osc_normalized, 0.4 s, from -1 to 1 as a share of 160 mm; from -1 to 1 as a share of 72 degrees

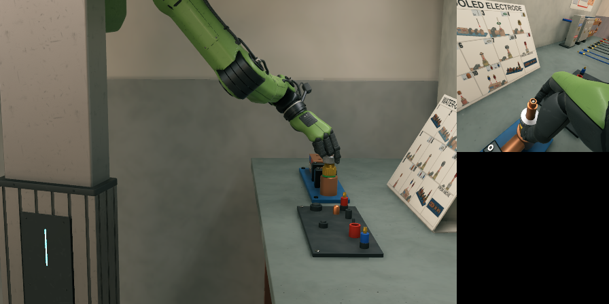R 328 -560 116, 31 -29 -90, -67 -74 0, 26, tips 15 18 124, 15 75 125, 6 44 74, -10 40 66. Base. Camera -1621 -940 560, 92 32 -22, 32 -95 1

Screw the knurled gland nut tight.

[-0.004, -0.008, 0.003, -0.001, 0.002, 0.624, 0.59, 0.005, 0.031, -0.006, 0.007, -0.042, -0.007, 0.000, 0.000, 0.000, 0.000, 0.000, 0.000, 0.000, 0.000, 0.000]
